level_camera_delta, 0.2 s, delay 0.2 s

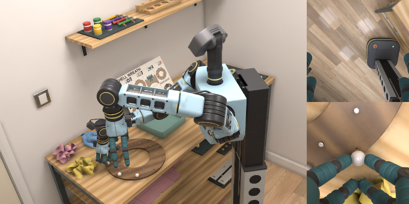R -383 1186 1369, -13 99 4, -27 0 -96, 14, tips 19 -15 131, 19 16 132, -19 7 130, -19 -7 130. L -181 718 878, 0 100 0, -8 0 100, 112, tips 19 66 131, 19 -66 131, -19 -66 131, -19 66 131. Base. Camera 1242, -5 53 85, 99 10 0

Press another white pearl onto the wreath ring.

R501507501500500500486t500503499i500495498m500498499r500502499 L500500500500500500500 B500500500
